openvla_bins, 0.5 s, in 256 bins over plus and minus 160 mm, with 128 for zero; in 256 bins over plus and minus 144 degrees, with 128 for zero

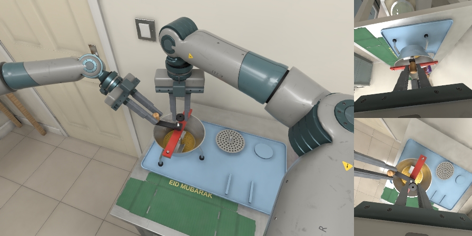R 11 -5 612, 2 67 74, 100 2 -5, 27. L -73 -2 662, 75 61 26, 35 -70 63, 26. Base. Camera 666, -2 -67 -74

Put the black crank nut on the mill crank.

128 133 134 128 128 128 0 128 128 128 128 128 128 52 128 128 128
